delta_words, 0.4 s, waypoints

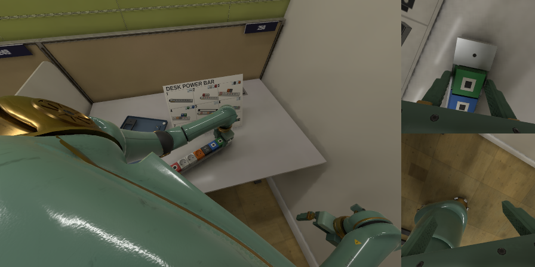R 436 622 -12, 0 100 0, 80 0 -61, 110. L 108 627 381, 0 100 0, 54 0 -84, 58. Base. Head 37 56. Camera 1423, 0 83 56, 100 0 0

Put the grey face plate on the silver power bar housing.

R right 0 L left 6 up 28 ccw 1 tipright 1 open 7 B500500500
